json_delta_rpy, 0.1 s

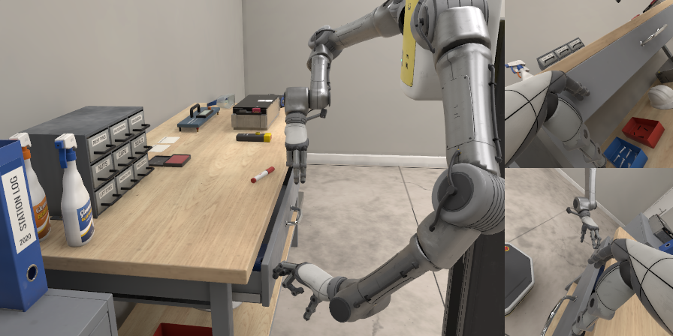R 402 -93 211, 0 0 -100, -6 100 0, 104, tips 9 -10 133, 25 112 135, 7 113 135, -11 43 72. L 385 259 11, 52 -33 -78, -66 43 -62, 104, tips 9 10 133, 26 -112 135, 6 -112 135, -11 -44 71. Camera 281 1288 688, 18 -93 -32, -98 -18 -3

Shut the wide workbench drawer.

{"left": {"position": {"x": 16.1, "y": -1.3, "z": -1.4}, "rotation": {"roll": -0.6, "pitch": -0.9, "yaw": 1.3}}}
